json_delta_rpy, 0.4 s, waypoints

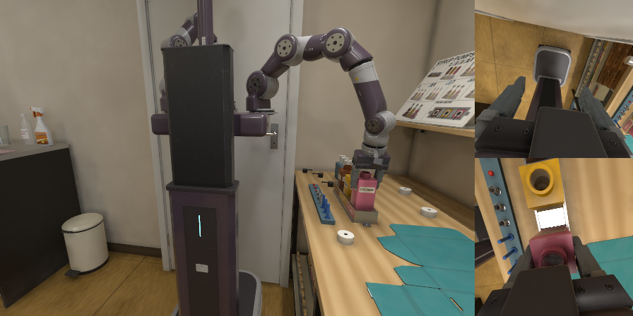R -65 -562 126, 26 0 -97, 0 -100 0, 62. L 293 19 300, 0 0 -100, 0 -100 0, 94. Base. Camera -862 -266 394, 96 19 -23, 19 -98 -1

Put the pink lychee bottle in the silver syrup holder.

{"right": {"position": {"x": 0.1, "y": 0.0, "z": -16.2}, "rotation": {"roll": 0.2, "pitch": 0.1, "yaw": -0.2}, "grip": 0.42}, "left": {"position": {"x": 0.7, "y": -0.2, "z": -0.2}, "rotation": {"roll": -0.1, "pitch": 0.1, "yaw": 0.0}}, "base": {"forward": 0.1, "left": 0.0, "turn_left": 0.0}}
